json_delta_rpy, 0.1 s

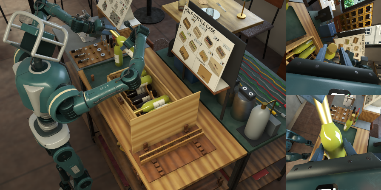R 535 26 411, -8 66 -75, 93 32 18, 57. L 493 97 483, 89 -16 -44, 29 -54 79, 40. Base. Camera -240 -1199 1483, 41 56 -72, 81 -59 0

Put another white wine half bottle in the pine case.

{"right": {"position": {"x": 1.1, "y": -3.2, "z": -2.6}, "grip": 0.42}, "left": {"position": {"x": -3.2, "y": 1.3, "z": 2.0}}}
